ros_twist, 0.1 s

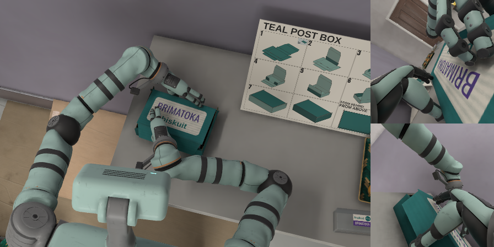R 520 48 60, 39 17 -90, 83 35 43, 81, tips 13 -13 102, 18 92 103, 4 92 104. L 636 -18 54, 8 -38 -92, 26 90 -35, 76, tips 11 6 104, 18 -83 106, 3 -83 106. Base. Camera -71 -190 1413, 42 11 -90, 24 -97 0

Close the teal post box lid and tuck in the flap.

right_twist: {linear: {x: 0.027, y: 0.001, z: 0.044}, angular: {x: -0.10, y: 0.15, z: -0.02}}
right_gripper: {position: 0.081}
right_thumb: {thumb_x: 0.000, thumb_y: 0.000, thumb_z: 0.000}
right_index: {index_x: 0.000, index_y: 0.000, index_z: 0.000}
right_middle: {middle_x: 0.000, middle_y: 0.000, middle_z: 0.000}
left_twist: {linear: {x: -0.001, y: -0.001, z: 0.010}, angular: {x: 0.00, y: 0.00, z: 0.00}}
left_gripper: {position: 0.075}
left_thumb: {thumb_x: 0.000, thumb_y: 0.000, thumb_z: 0.000}
left_index: {index_x: -0.001, index_y: -0.010, index_z: -0.011}
left_middle: {middle_x: 0.000, middle_y: 0.000, middle_z: 0.000}
cmd_vel: {linear: {x: 0.000, y: 0.000}, angular: {z: 0.00}}
